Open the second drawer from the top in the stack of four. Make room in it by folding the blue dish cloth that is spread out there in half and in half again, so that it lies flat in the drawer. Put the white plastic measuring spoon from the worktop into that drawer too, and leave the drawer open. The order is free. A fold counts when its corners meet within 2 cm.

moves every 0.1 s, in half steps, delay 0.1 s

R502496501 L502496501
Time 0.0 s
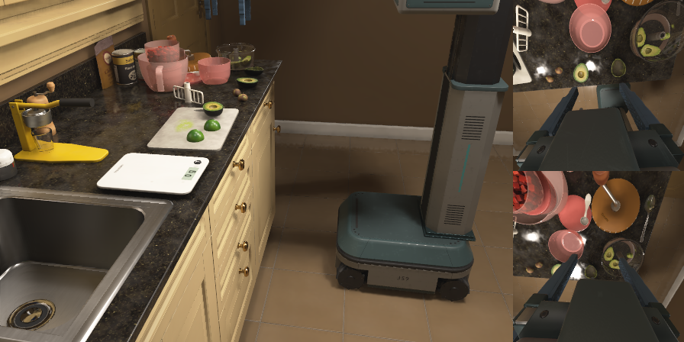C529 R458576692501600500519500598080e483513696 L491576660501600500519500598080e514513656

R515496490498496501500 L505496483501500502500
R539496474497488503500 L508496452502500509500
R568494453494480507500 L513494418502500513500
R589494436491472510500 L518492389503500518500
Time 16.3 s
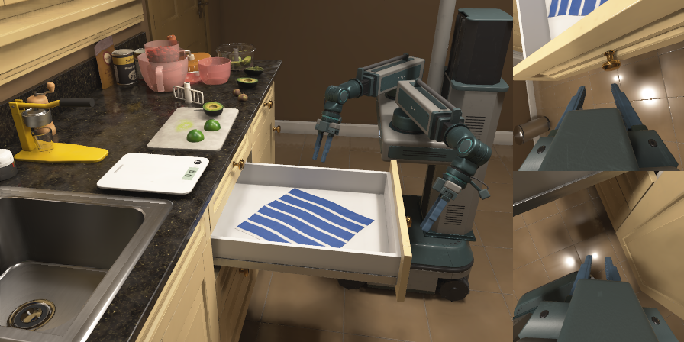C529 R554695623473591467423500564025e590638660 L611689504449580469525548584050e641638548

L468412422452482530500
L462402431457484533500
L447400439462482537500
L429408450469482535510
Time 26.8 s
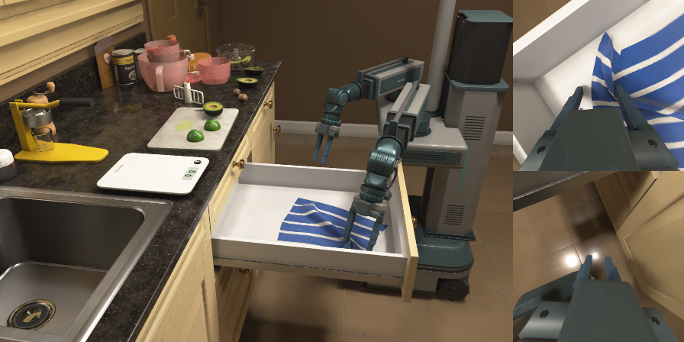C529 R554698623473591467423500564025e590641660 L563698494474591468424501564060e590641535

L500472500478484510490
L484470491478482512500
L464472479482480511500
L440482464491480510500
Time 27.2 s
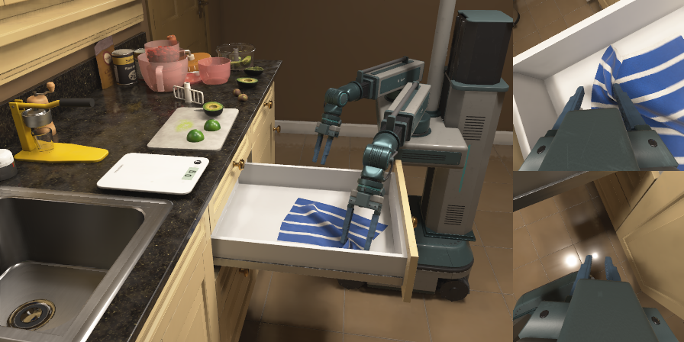C529 R554698623473591467423500564025e590641660 L561693493473583452416504554051e590641544

L422490454498484508500
L431494459498488506500
L453492474499492504500
L476494489499496504500
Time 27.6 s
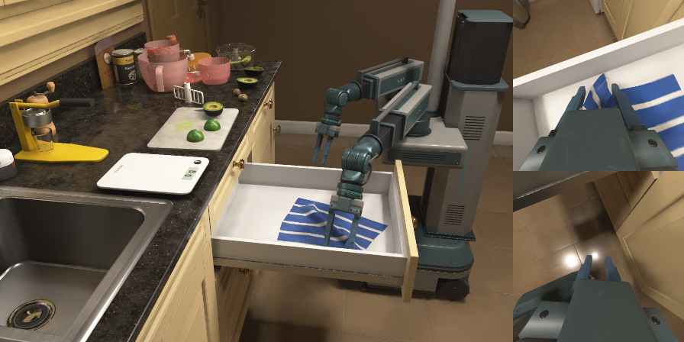C529 R554698623473591467423500564025e590641660 L547692484475581447410501544050e577641539

hold
hold
hold
L502510499510498495500
L501526496522494490500
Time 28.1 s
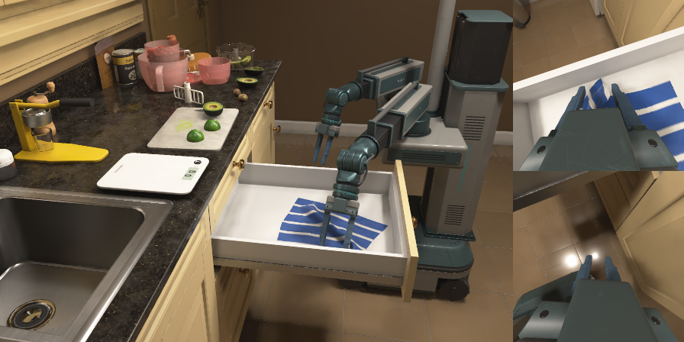C529 R554698623473591467423500564025e590641660 L545692483475581447410500543050e574641537

L502532494529492487500
L502528494529494487500
L503516497519496493500
L502504501
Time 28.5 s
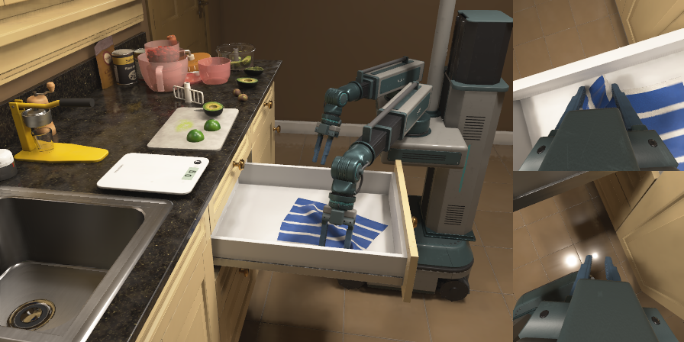C529 R554698623473591467423500564025e590641660 L545699482484591463408500539050e568641527

hold
L499498502500500500494
hold
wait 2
L499498502500500500494
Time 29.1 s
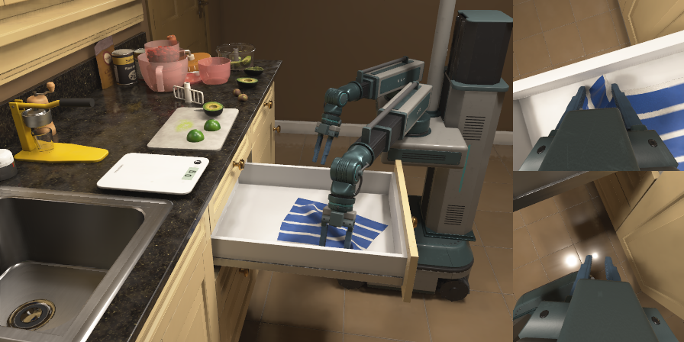C529 R554698623473591467423500564025e590641660 L545699482485592464408500538044e567641525

hold
L499496502500500500494
hold
L499496502499500502494
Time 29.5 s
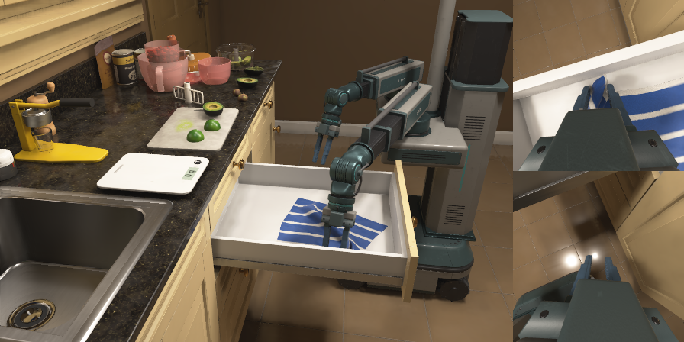C529 R554698623473591467423500564025e590641660 L545699482486592464407501538033e567641525

hold
L499498502500500500494
hold
L499496502499500502494
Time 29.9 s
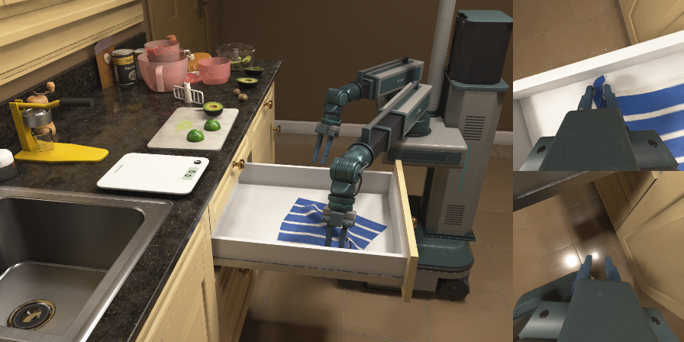C529 R554698623473591467423500564025e590641660 L545699482486592464407501538021e567641525

hold
L500498500500502500495
hold
L499496502500500500497
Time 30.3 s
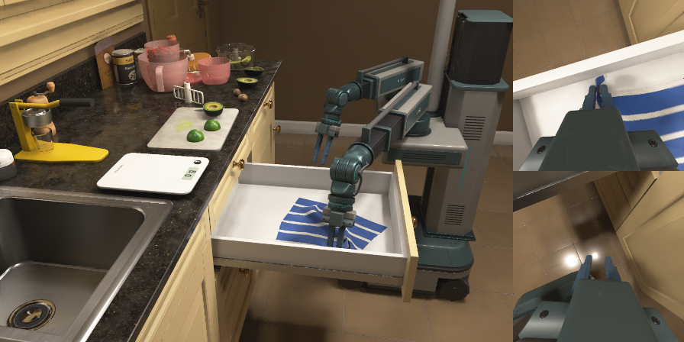C529 R554698623473591467423500564025e590641660 L545699482485592464408500538010e567641525

hold
L502498501499500502497
L502498501
hold
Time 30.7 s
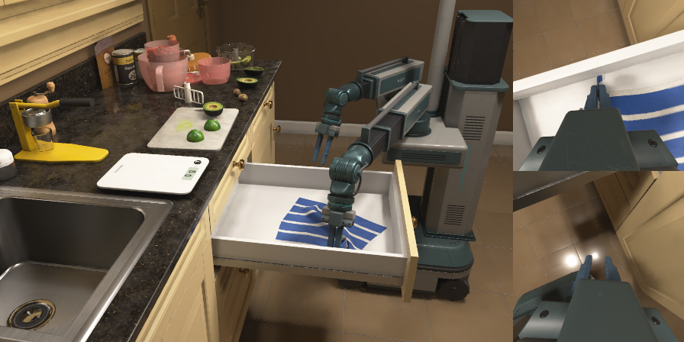C529 R554698623473591467423500564025e590641660 L545699482485592464408500538004e567641525

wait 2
L504498501501500498504
L504496501496500499500
L504490501491498502500
L504482499486498506500
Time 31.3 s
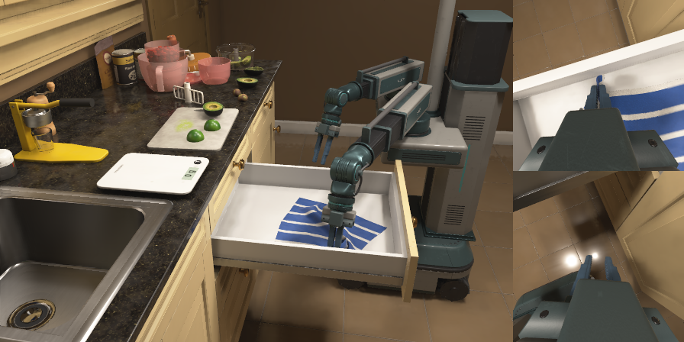C529 R554698623473591467423500564025e590641660 L545699482484592463408500539004e568641526

L506476502481500507500
L506472502479500508500
L505470504479500508500
L507470504481500507500
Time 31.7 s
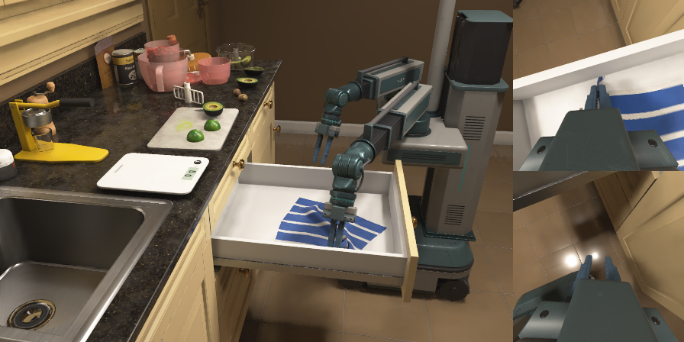C529 R554698623473591467423500564025e590641660 L545695482480586453408499539004e571641532

L507474504484498506500
L509482505
hold
L510490507496500499500
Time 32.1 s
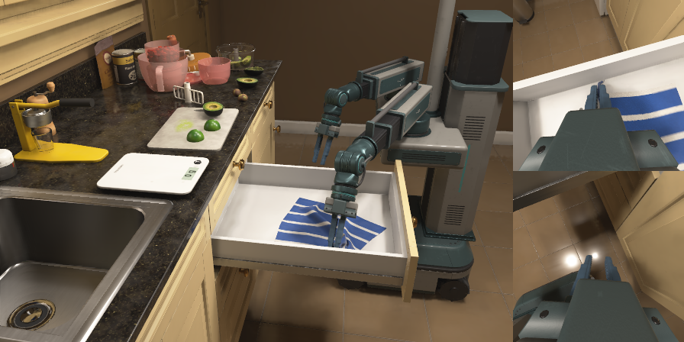C529 R554698623473591468423500564025e590641660 L544692482477580445408499538004e573641537

hold
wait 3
L510492509
L509492513
L510490517496498499500
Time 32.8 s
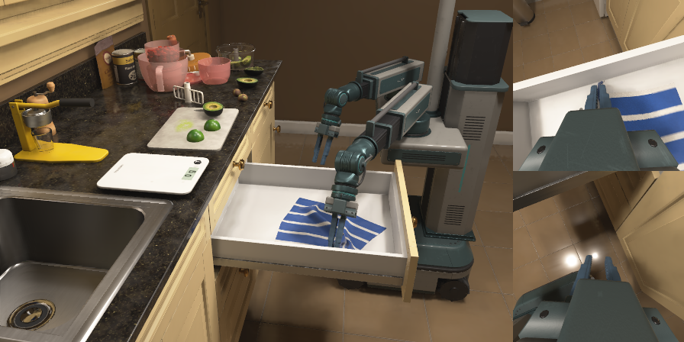C529 R554698623473591467423500564025e590641660 L544692482476580445408499539004e573641537

L511488520496498501500
L510488524496500501500
L512488524496500501500
L512490524
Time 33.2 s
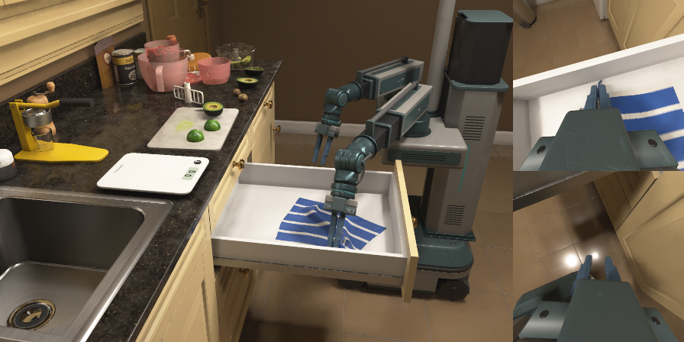C529 R554698622473591468423500564025e590641660 L544691483476579443408499538004e573641540

L514490523
L514492523
hold
L515492521
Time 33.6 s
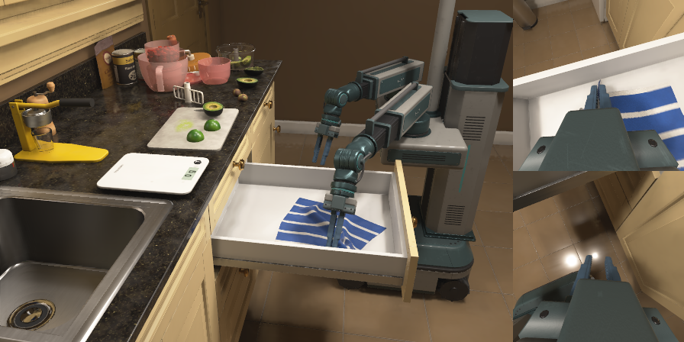C529 R554698622473591468423500564025e590641660 L544690484475578442408499538004e574641541

hold
hold
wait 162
L513500520505500497500
L512508522510500495500
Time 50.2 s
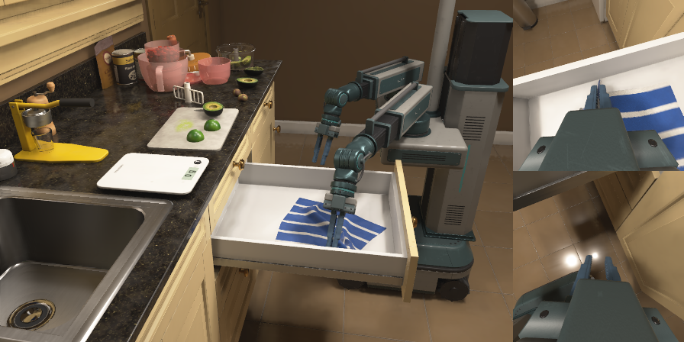C529 R554698623473591468423500564025e590641660 L544691484475578442408499538004e574641541

L512516522517500492500
L510524524522500490500
L510526524524500488500
L510524524524500488500
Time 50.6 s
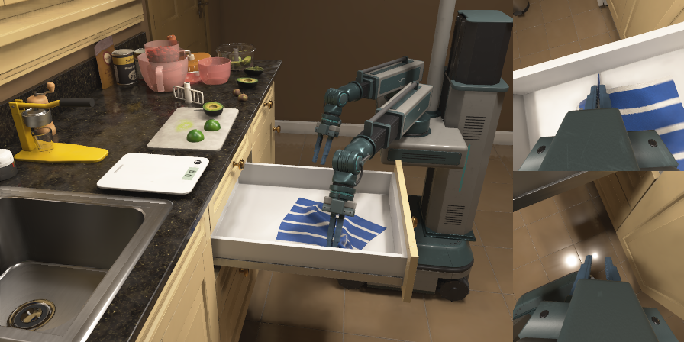C529 R554698623473591467423500564025e590641660 L544695486479585452408500539004e572641538

L512516524519500491500
L512510524512500493500
L510504522507500496500
hold
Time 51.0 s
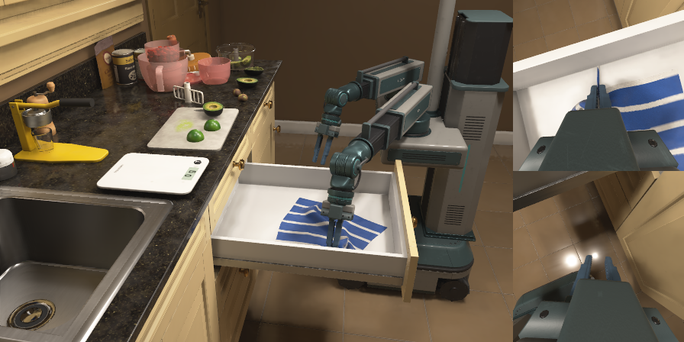C529 R554698623473591468423500564025e590641660 L545698487483590460408500538004e569641533

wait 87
L507496512502500499500
L505494504498500499500
L500490494495500503500
L496486484491500504500
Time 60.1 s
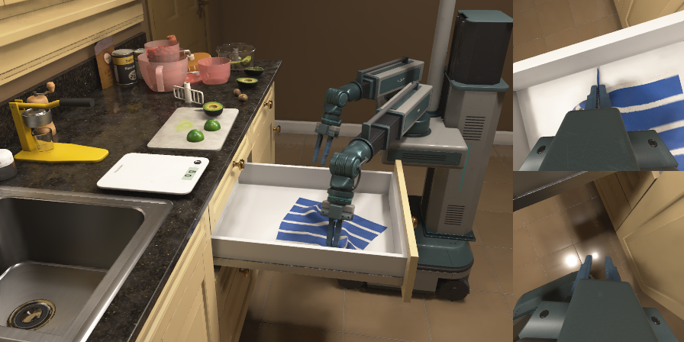C529 R554698623473591467423500564025e590641660 L545698487483590459408500538004e569641533

L493480479486500506500
L493474479481500507500
L495468482479500508500
L496464486476500510500
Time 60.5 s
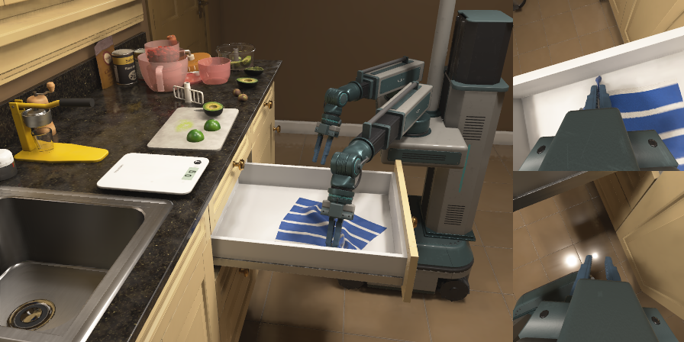C529 R554698623473591467423500564025e590641660 L544695483480585451408500538004e570641534

L498462491476500510500
L501460498476500510500
L502464501481500509500
L503472503486500506500
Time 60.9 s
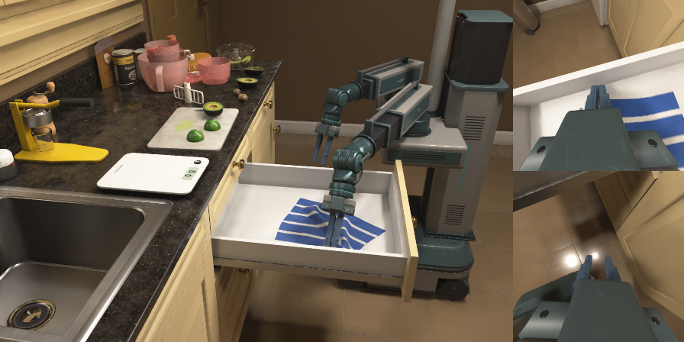C529 R554698622473591468423500564025e590641660 L543688480475575439408500538004e572641539

L505480504
hold
L506490508498500501504
hold
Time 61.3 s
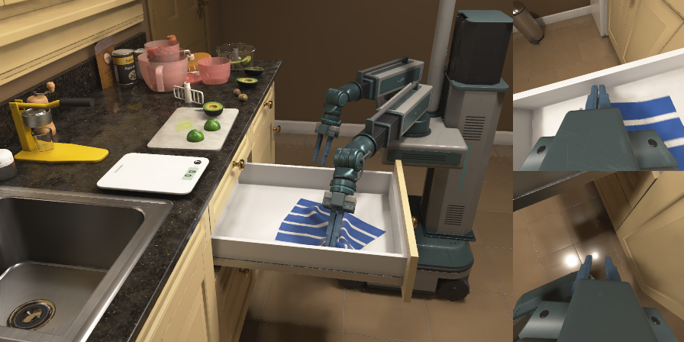C529 R554698622473591468423500564025e590641660 L542686480473570434408500539002e573641541

L506492508500500500500
hold
hold
hold
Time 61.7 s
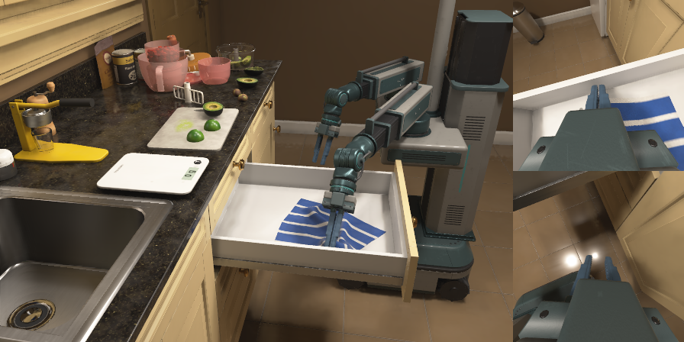C529 R554698623473591467423500564025e590641660 L542685480472570434408500539002e573641541

hold
hold
hold
L507502512505500497490
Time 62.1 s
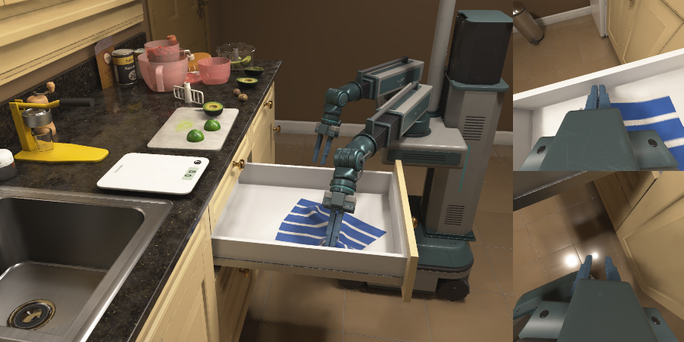C529 R554698623473591468423500564025e590641660 L542686480472570434408500539002e573641541

L508512515512500495500
L510522517517498492500
L509530519522498490500
L508534523526500489500
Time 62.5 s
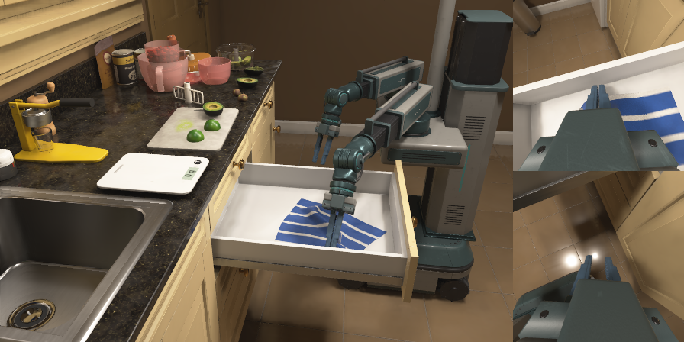C529 R554698623473591467423500564025e590641660 L543689482476576440407500538002e573641540

L509532526526500489500
L511528526526500491500
L512524531524500490500
L517518536519500491500
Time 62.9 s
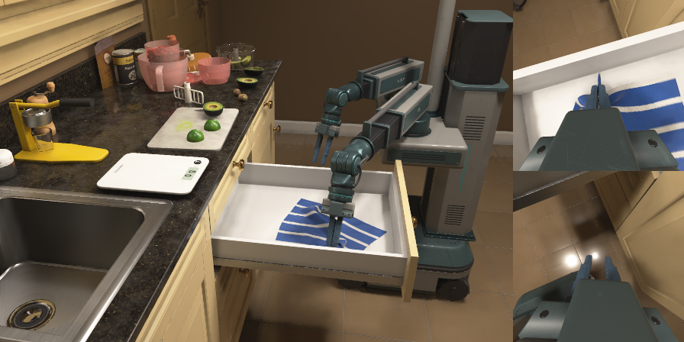C529 R554698623473591467423500564025e590641660 L544696486481587454408500538002e570641535

L519512541514500494500
L522508546514500496500
R501496502 L501492502500500500500
L501492502500500500500
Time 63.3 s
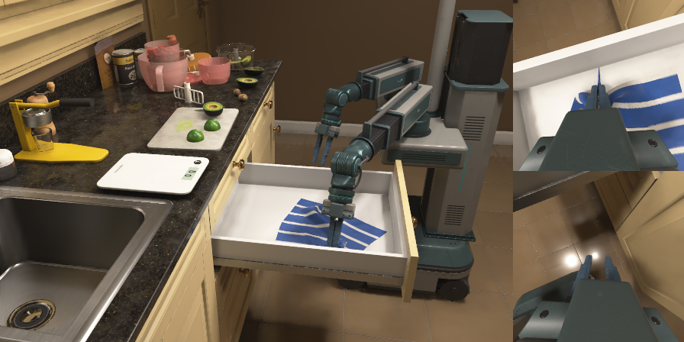C529 R554698622473591468423500564025e590641660 L545697487481588456407500538002e570641535

L505496512
hold
hold
R502498501 L507500512
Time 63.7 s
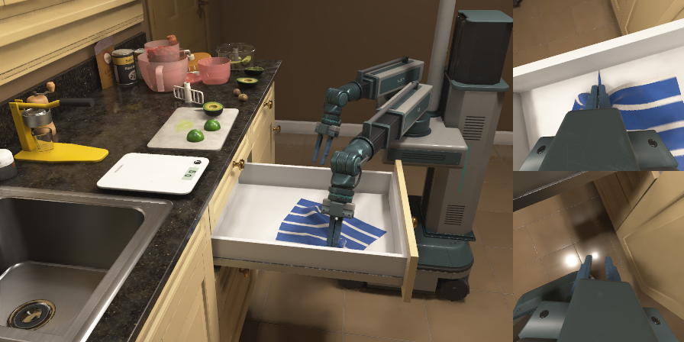C529 R554698623473591468423500564025e590641660 L545696486481587454407500538002e570641535

hold
hold
L504500514504500499522
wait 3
L504498507
hold
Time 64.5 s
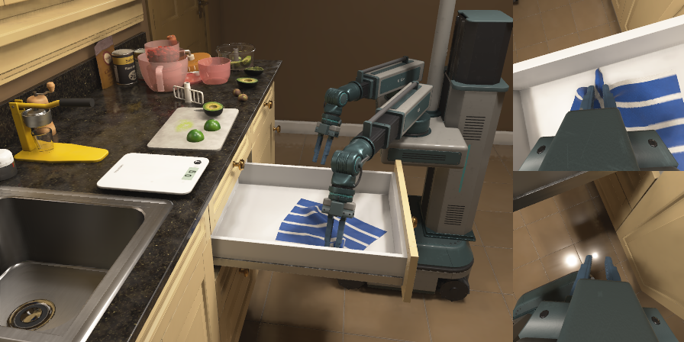C529 R554698623473591468423500564025e590641660 L545696488481588456407499538023e570641536

L501496498498500501500
L499482498486500504500
R500496500498500501500 L499468498476500510500
R496490491493498504500 L494456500471500513500
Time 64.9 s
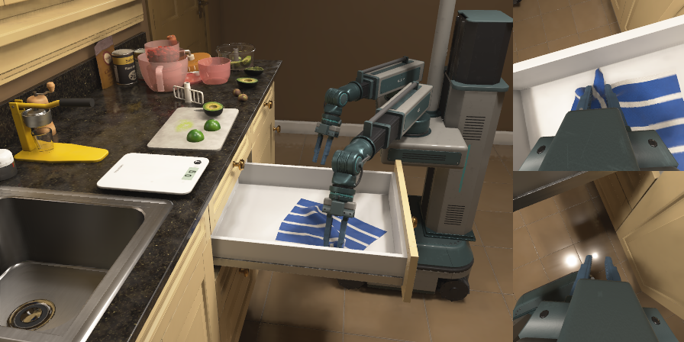C529 R554698623473591467423500564025e590641660 L545695487480586453407500538024e571641537

R490480476487496509500 L485454502471500513500
R480462448474492517500 L471472508483498508500
R471440427461488526500 L460492516498496501500
R468426416458488530500 L453504518504496499500
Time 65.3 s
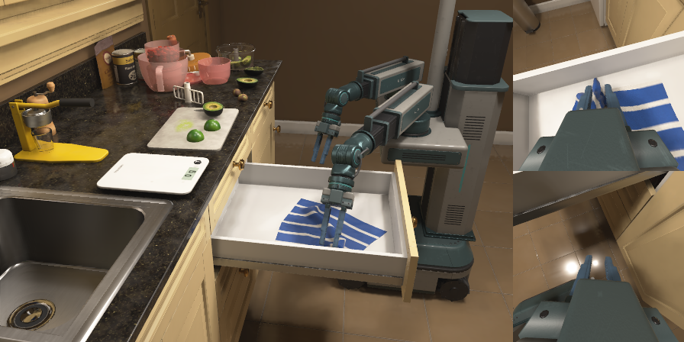C529 R552694617468585457421501561025e590641660 L542688488475575439407499537024e572641546

R469422414460488530500 L451504519505498497500
R468422409464488529500 L450506521505496497500
R467430405469488527500 L450506523507496498500
R465454398483488522500 L447508524507496498500
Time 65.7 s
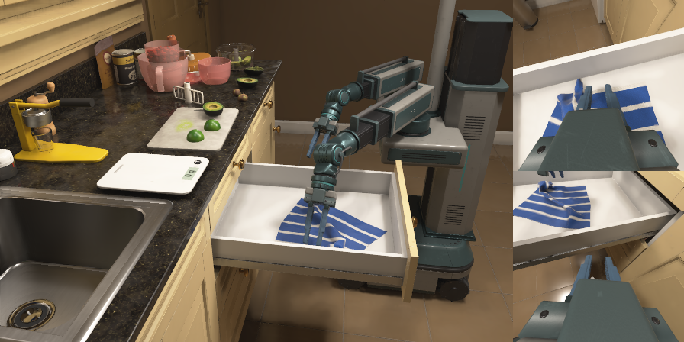C529 R545679598458561433415501553025e590641657 L531689491478577441406500535024e561641547

R465482392498488514500 L443508523507496498500
R466520396513490499500 L441508523507496498500
R470550408527494487500 L445506524507496498500
R476570424536498477500 L450504521505496497500
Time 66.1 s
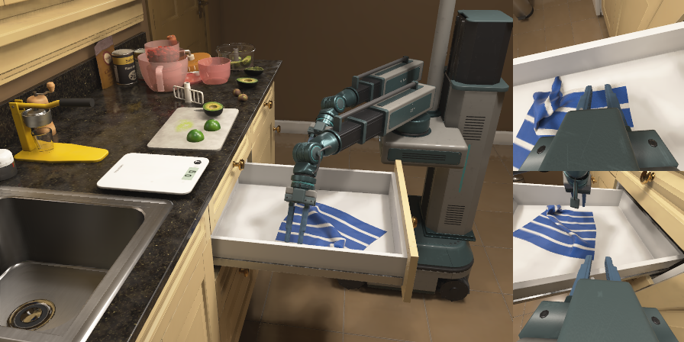C529 R538676575459556428411494546025e580641639 L519692496481581444405500532024e549641548

R482572441537500471500 L457504519505496497500
R488556461531502473500 L468502516504498499500
R494536477522502481500 L481500509
R498516493511500491500 L493498504
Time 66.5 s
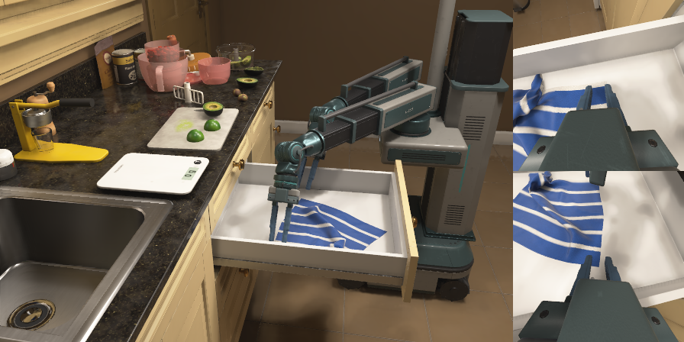C529 R533690562472578445411499545025e567641616 L510693500484583447404500529024e538641549

R501504498 L497496503500500500500
hold
hold
L502496501
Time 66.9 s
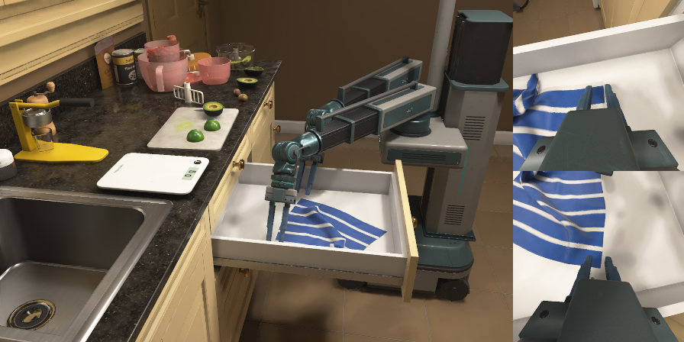C529 R533693561475582449411500545025e565641612 L509694500484583447404500529024e537641549

hold
R500502500504500499500 L501500498504500499500
R501510496509500496500 L500508494509500496500
R502516492514500494500 L496512491514500496500
R502518492517500492500 L496514491516500496500
R502520494520500489500 L500516494518500495500
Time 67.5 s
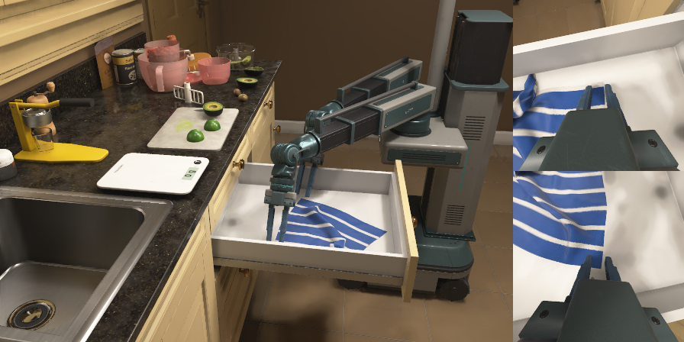C529 R533695560477586454411500545025e563641608 L508696499486587452404500529024e536641545

R503520497522500488500 L501518496523500494500
R502514501519500491500 L500512500518500495500
R501506502
hold
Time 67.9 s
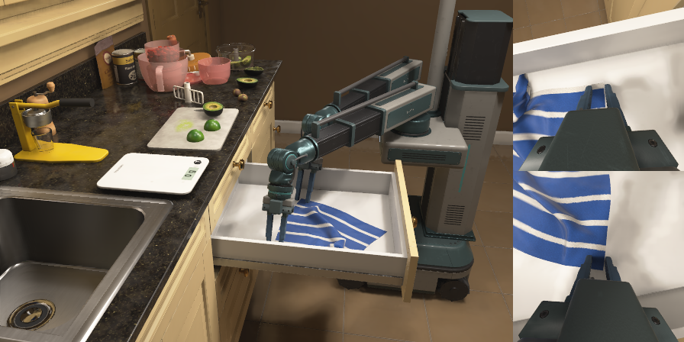C529 R533699559483593467411500545025e559641600 L508699498489593464404500529024e532641537

hold
R501504502502500499490 L500502500502500501490
R501504502502500499490 L500502500502500501490
R501504502502500499490 L500502500501498498490
hold
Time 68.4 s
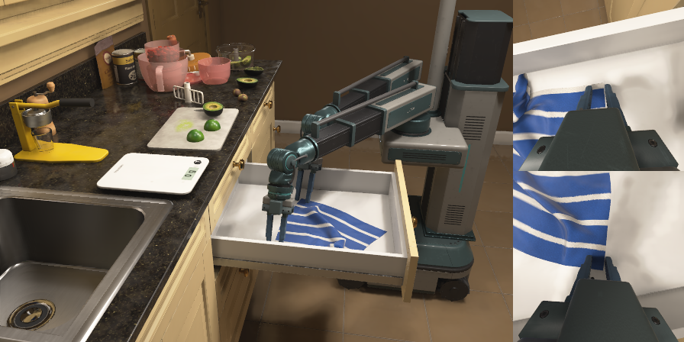C529 R533699559484593467411500545025e558641599 L508699498489593465404500529024e532641536

R499504502502500499490 L500502500502500501500
R498504501502500499492 L498502499501500502493
R498504501504500499495 L498502499502500501493
L498502499500500500493
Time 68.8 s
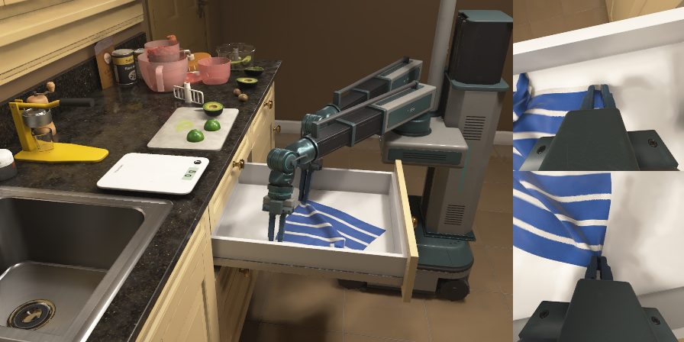C529 R534699559484593467411501545004e558641599 L508699498490593465404500529014e532641536

hold
R496502501502500501500 L498502501502500501495
R498502499500500500500 L498502499500500500500
hold
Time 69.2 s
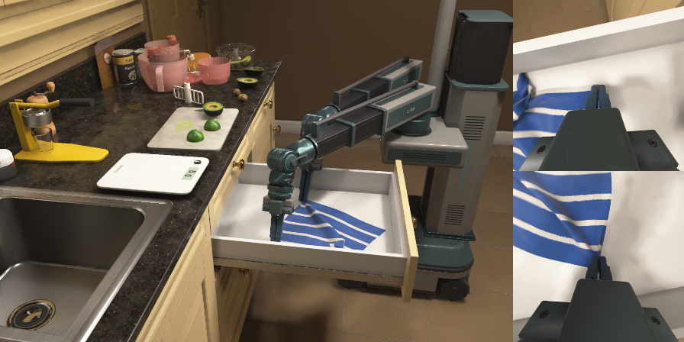C529 R534699559484593467411501545004e559641599 L508699498490593466404500529003e532641536

hold
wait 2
R506492495488498499500 L504492495490504505500
R516480488474498497500 L511480491478506510500
R533460480460496493500 L523458486466510517500
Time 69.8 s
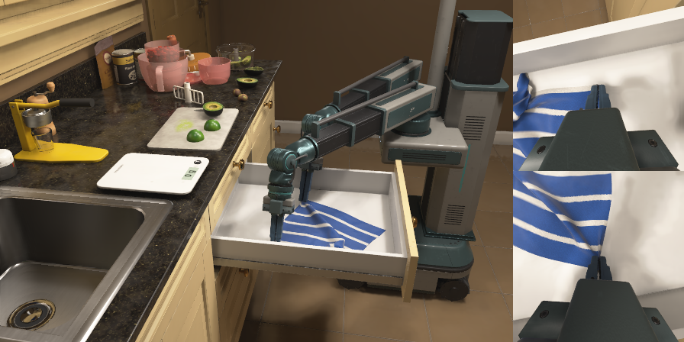C529 R534699559485592464411503545002e559641601 L508699498489592463405500530003e533641538

R547442476451494488500 L532438484458514521500
R554436472453496482500 L539434482459516519500
R559440467459498478500 L540440476465518515500
R566452461470496475500 L543450473472518511500
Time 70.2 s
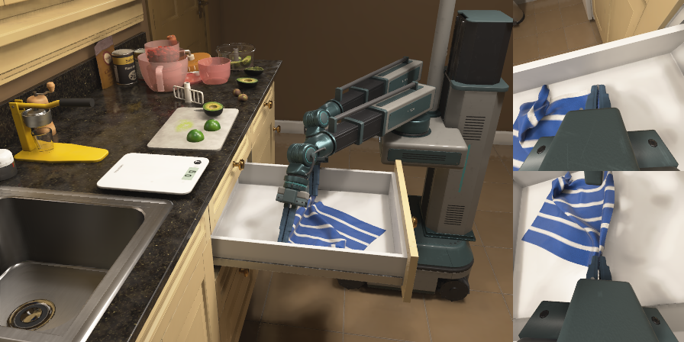C529 R543690553494577437411524538002e563641612 L514690494473577442408497539003e549641547

R569462462479496473500 L545462474479516508500
R557474469488496478500 L538474478486512504500
R542486479494498484500 L528486483491510502500
R522492488498498491500 L515492492
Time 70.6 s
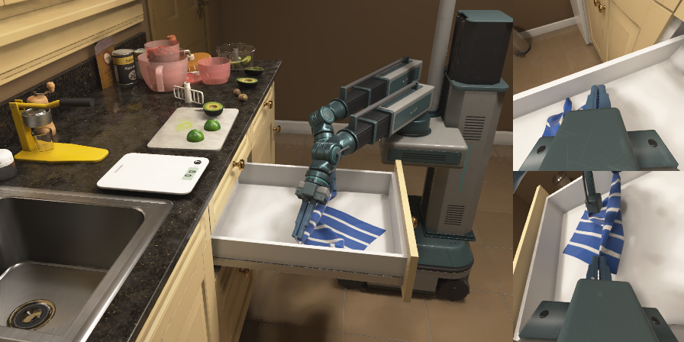C529 R556682546508566425416545531002e567641612 L523682489462566435413499550003e563641548

R509494496499498496500
hold
hold
L502496501500500500500
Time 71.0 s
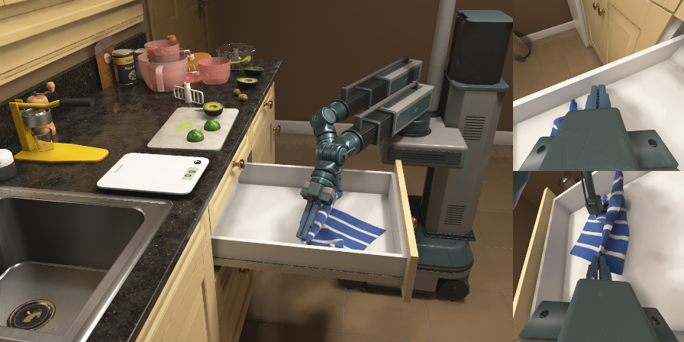C529 R559682544512565425418549529002e567641611 L525682488460564435414500552003e565641547

hold
R501494502 L502494501
R501486502e500490500 L499486502e498490499
R499474502e500478500 L499474502e498478499
R499462502e499466498 L500460500e498466499
R501452502e500458500 L502450501e500458500
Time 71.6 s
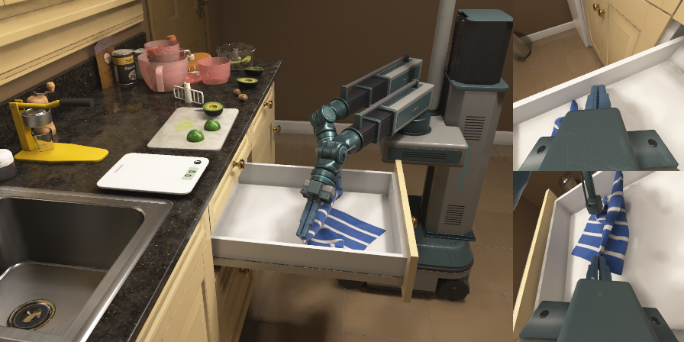C529 R559679544512565425418549529002e567639611 L525680488460565435414500552003e565639547

R502444501e501454502 L502442501e501454502
R502438501e501456504 L502438501e503456505
R501440502e501456504 L500440500e501456502
R501446502e499456502 L499444502e500456500
